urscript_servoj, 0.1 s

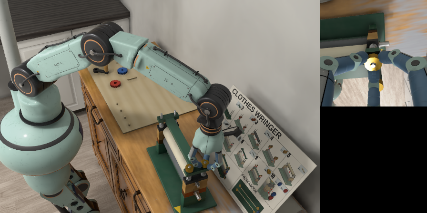R joints 54 47 59 3 72 77, 382 -522 215, 0 0 -100, -67 -74 0, 18, tips 0 -18 145, 15 8 145, -15 9 146. Torso joints 322. Base. Camera -50 -1070 1061, 33 67 -67, 90 -44 1
servoj([0.9441, 0.8262, 1.0267, 0.0557, 1.2493, 1.3484])
rq_move(222)
set_thumb([0.000, -0.018, 0.145])
set_index([0.015, 0.008, 0.145])
set_middle([-0.015, 0.009, 0.146])
set_torso([0.322])
set_base([0.000, 0.000, 0.0000])

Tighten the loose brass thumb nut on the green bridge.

servoj([0.9420, 0.8178, 1.0398, 0.0506, 1.2449, 1.8500])
rq_move(248)
set_thumb([0.000, -0.001, 0.136])
set_index([-0.009, -0.002, 0.130])
set_middle([0.007, -0.008, 0.129])
set_base([0.000, 0.000, 0.0001])
